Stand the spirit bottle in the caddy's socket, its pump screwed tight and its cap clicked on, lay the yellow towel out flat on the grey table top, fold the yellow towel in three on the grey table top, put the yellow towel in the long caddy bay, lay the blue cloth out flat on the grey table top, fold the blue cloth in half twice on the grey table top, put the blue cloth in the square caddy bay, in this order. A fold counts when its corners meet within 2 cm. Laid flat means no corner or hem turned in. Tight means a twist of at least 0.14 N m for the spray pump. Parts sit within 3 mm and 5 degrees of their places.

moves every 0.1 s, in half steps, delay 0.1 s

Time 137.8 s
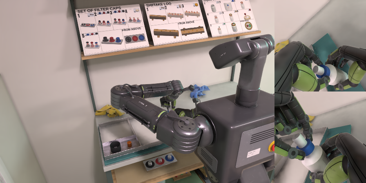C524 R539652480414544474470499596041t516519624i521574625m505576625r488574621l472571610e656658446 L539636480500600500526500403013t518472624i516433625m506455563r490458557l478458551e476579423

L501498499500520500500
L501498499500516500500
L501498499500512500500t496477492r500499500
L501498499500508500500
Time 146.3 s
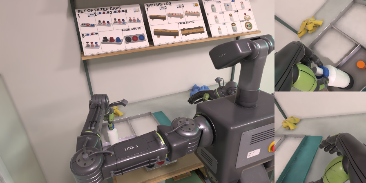C524 R577631486425561476469500595083t515497624i521595625m504596625r488597621l473595607e690628451 L456628441500600500508500400013t515472624i515434625m506455563r490457556l478458551e458595343

L501508499
L501508499
L501508499
L501510499
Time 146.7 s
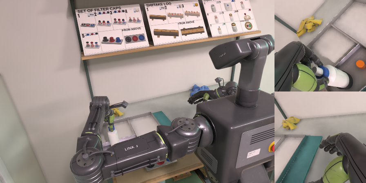C524 R577631486425561476469500595083t515497624i521595625m504596625r488597621l473595607e690628451 L456631441500600500508500400013t515472624i515434625m506455563r490457556l478458551e458595343

L501510499
L503508500
L501508499
L501510499
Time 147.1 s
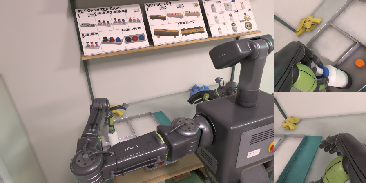C524 R577631486425561476469500595083t515497624i521595625m504596625r488597621l473595607e690628451 L456633441500600499508499400013t515472624i515434625m506455563r490457556l478458551e458595342

L501510499
L503508500
L501508501
L501498499t503476492i504522492
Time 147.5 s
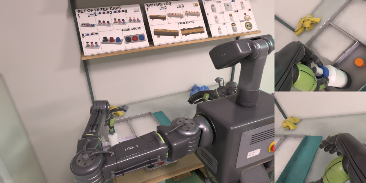C524 R577631486425561476469500595083t515497624i521595625m504596625r488597621l473595607e690628451 L456635441500600500508500400013t515472624i515434625m506455563r490457556l478458551e458595342

L500496500500500500500t503475491i504523491
Lt503472490i504526490
hold
hold
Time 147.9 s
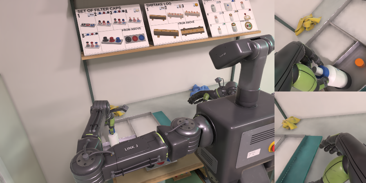C524 R577631486425561476469500595083t515497624i521595625m504596625r488597621l473595607e690628451 L456635441500600500508500400012t515472624i517434625m506455563r490457556l478458551e458595342

hold
hold
Lt504479493i501520493
Lt501493498i500507498
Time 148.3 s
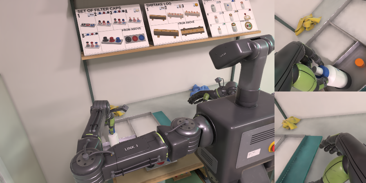C524 R577631486425561476469500595083t515497624i521595625m504596625r488597621l473595607e690628451 L456635441500600500508500400012t514472624i518434625m506455563r490457556l478458551e458595342

Lt500501500i500499500
Lt500503500i501497500
Lt500504500i501495500
Lt501512500i499489500m500501505r500502503l501502502
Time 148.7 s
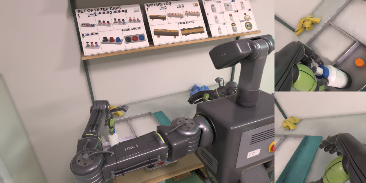C524 R577631486425561476469500595083t515497624i521595625m504596625r488597621l473595607e690628451 L456635441500600500508500400017t513475624i518432625m506455563r490457556l478458551e458595342

Li498491500m500502507r500503504l501503503
Lt501506500i497495500m500502508r500502507l500502506
Lt501498500m500500507r500501507l500501507
L504490499t501491500i499505500m500499504l500500504
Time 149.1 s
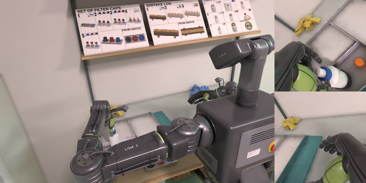C524 R577631486425561476469500595083t515497624i521595625m504596625r488597621l473595607e690628451 L456635441500600500508500400030t514485624i516422625m506457571r490460562l479461556e458595342

L506482500t501498500i500503500m500499502l500500502
L510478502500498503500t501493499i501507499
L517480503500498506500t500505500i500497500
L532490505497494514500t500505501
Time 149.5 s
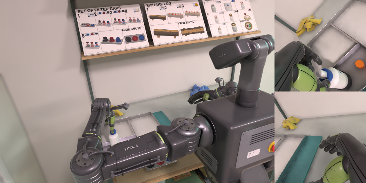C524 R577631486425561476469500595083t515497624i521595625m504596625r488597621l473595607e690628451 L457632441499600500509500400021t515478623i516428625m506456574r490460566l478461559e458595342

L548498509495490524500
L563506517494488531500
L572514520495486532500t500499500i500501500
L566528519497488528500t500499500i500501500
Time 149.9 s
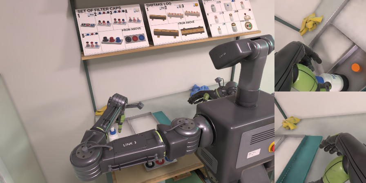C524 R577631486425561476469500595083t515497624i521595625m504596625r488597621l473595607e690628451 L467633444481598496517499401030t515484625i515423625m506456574r490460566l478461559e456594348

L554544515497490523500t500498500
L535558508498492518500t500499500
L520566503497496514500t500499500
L508564500498498507500t500495499i500505500m500500499r500500499
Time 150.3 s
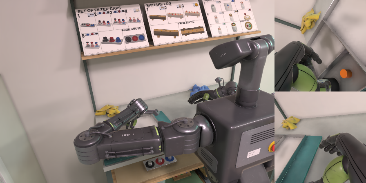C524 R577631486425561476469500595083t515497624i521595625m504596625r488597621l473595607e690628451 L476643447465593492524500403028t515482625i515424625m506456574r490460566l478461559e453594363

L503558500t500499500i499500500m500500501r500500501
L499546499i499500500m500500501
L497534497i500499500r500500501
L500516497
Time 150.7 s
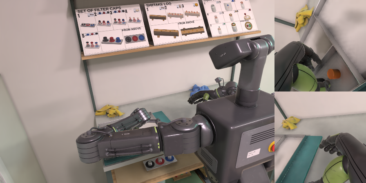C524 R577631486425561476469500595083t515497624i521595625m504596625r488597621l473595607e690628451 L476655447464593491524500403026t515481624i515425625m506456574r490460566l478461559e453597367

hold
hold
L501498499
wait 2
L500498497
hold
L500498497
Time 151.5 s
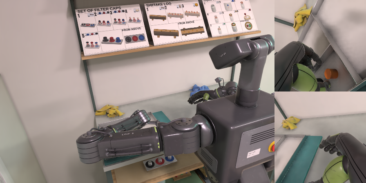C524 R577631486425561476469500595083t515497624i521595625m504596625r488597621l473595607e690628451 L476657447464593491524500403026t515481625i515425625m506456575r490460566l478461559e453597367

hold
hold
L501506499
L500514497t500499500
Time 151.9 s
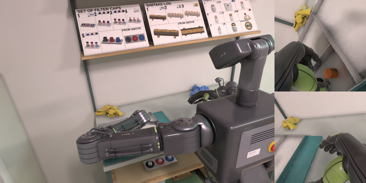C524 R577631486425561476469500595083t515497624i521595625m504596625r488597621l473595607e690628451 L476657447464593491524500403026t515481625i515425625m506456575r490460566l478461559e453597367

L500518497i500501500e499498504
L500518497
L501516499
L501516499
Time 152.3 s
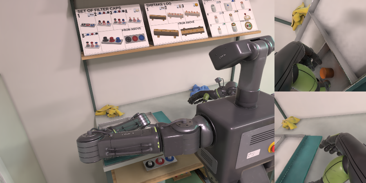C524 R577631486425561476469500595083t515497624i521595625m504596625r488597621l473595607e690629451 L476661447464593491524500403025t515480625i515425625m506456575r490460566l478461559e453598368

L501510499
hold
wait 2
L501498499t500495500i500504500
hold
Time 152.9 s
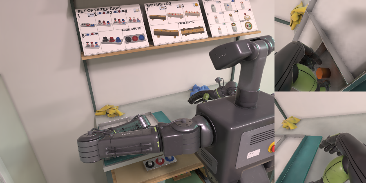C524 R577631486425561476469500595083t515497624i521595625m504596625r488597621l473595607e690629451 L476663447464593491524500403025t515480625i515426625m506456575r490460566l478461559e453598368

Lt500495500i500504500
Lt500495500i500504500
Lt500496500i500504500
Lt500496500i500504500
